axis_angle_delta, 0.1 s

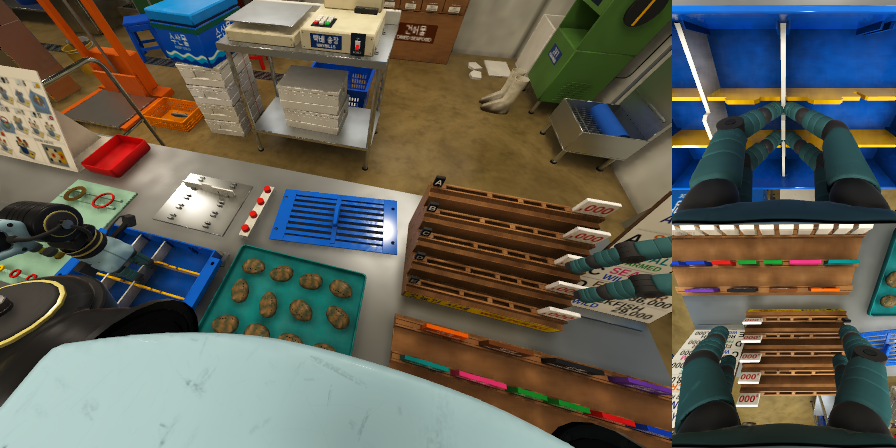R 283 -312 312, 0 0 -100, 0 100 0, 112, tips 19 -66 131, 19 66 131, -19 66 131, -19 -66 131. L 196 538 41, -1 0 -100, -1 -100 0, 0, tips 19 6 130, 19 -8 131, -19 -8 131, -19 7 131. Base. Camera 124 17 572, 52 14 -84, 25 -97 0

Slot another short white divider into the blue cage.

right position: 0.0 0.0 0.0; rotation: -0.01 -1.00 0.05 0.1; thumb: 0.0 0.0 0.0; index: 0.0 0.0 0.0; middle: 0.0 0.0 0.0; ring: 0.0 0.0 0.0
left position: 0.0 0.0 0.0; rotation: -0.41 0.91 -0.02 0.1; thumb: 0.0 -0.7 -0.3; index: 0.0 1.1 -0.5; middle: 0.0 1.1 -0.5; ring: 0.0 -1.1 -0.5
base: 0.0 0.0 0.0
